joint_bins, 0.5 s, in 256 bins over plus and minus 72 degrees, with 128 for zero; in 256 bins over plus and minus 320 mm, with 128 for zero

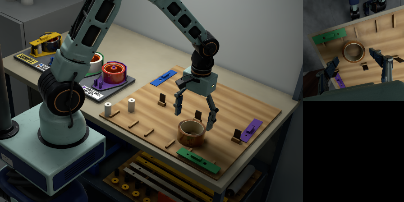R joints 25 23 -7 114 4 44 -34, 403 -220 96, 0 0 -100, 0 100 0, 112. Torso joints 352. Base. Camera -630 -768 954, 67 47 -57, 61 -79 7

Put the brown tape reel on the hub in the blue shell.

129 136 129 130 129 118 127 207 128 128 128 128
